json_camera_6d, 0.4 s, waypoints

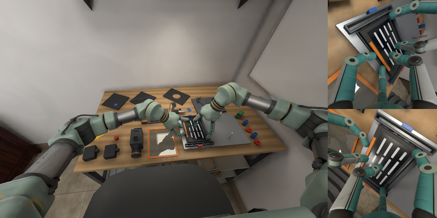R 185 92 654, -38 67 64, 92 19 34, 95, tips 0 -8 146, 69 41 147, -67 40 146. L 112 106 657, 71 44 55, 69 -55 -46, 36, tips 0 26 147, 21 -13 147, -23 -14 147. Base. Head -6 46. Camera 1367, 0 -70 -72
{"right": {"position": [0.185, 0.092, 0.654], "rotation": [-0.105, -0.716, 0.690, 0.921, 0.193, 0.340], "gripper": 0.095, "thumb": [0.000, -0.008, 0.146], "index": [0.069, 0.041, 0.147], "middle": [-0.067, 0.040, 0.146]}, "left": {"position": [0.112, 0.106, 0.657], "rotation": [-0.102, -0.709, 0.698, 0.695, -0.553, -0.460], "gripper": 0.036, "thumb": [0.000, 0.026, 0.147], "index": [0.021, -0.013, 0.147], "middle": [-0.023, -0.014, 0.147]}, "base": [0.000, 0.000, 0.000], "head": [-0.100, 0.799]}

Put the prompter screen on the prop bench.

{"right": {"position": [0.184, 0.097, 0.659], "rotation": [-0.101, -0.714, 0.693, 0.919, 0.199, 0.339], "gripper": 0.094, "thumb": [0.000, -0.008, 0.146], "index": [0.068, 0.040, 0.148], "middle": [-0.066, 0.039, 0.147]}, "left": {"position": [0.120, 0.102, 0.654], "rotation": [-0.102, -0.716, 0.690, 0.598, -0.599, -0.533], "gripper": 0.036, "thumb": [0.000, 0.026, 0.147], "index": [0.028, -0.006, 0.147], "middle": [-0.023, -0.005, 0.147]}, "base": [0.000, -0.001, 0.000], "head": [-0.100, 0.796]}
